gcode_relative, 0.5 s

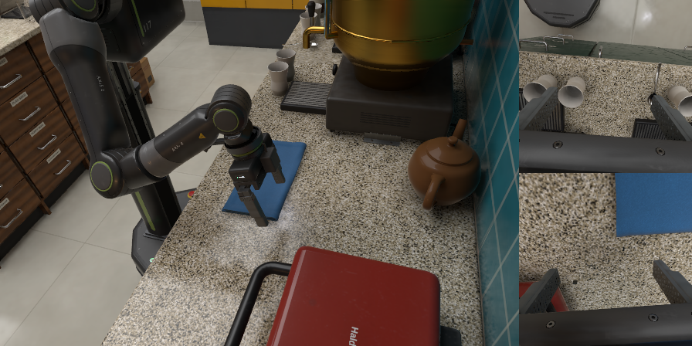R 541 -367 95, 28 -2 -96, -1 100 -2, 110. L 310 321 262, 0 0 -100, 0 100 0, 110. Camera 739 -852 654, -30 67 -68, 94 32 -10

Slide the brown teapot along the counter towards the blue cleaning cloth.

T1 G91 G1 X14.6 Y53.7 Z1.1 A0.7 B1.4 C-0.5 S110.0
T2 G91 G1 X-0.1 Y0.8 Z-0.2
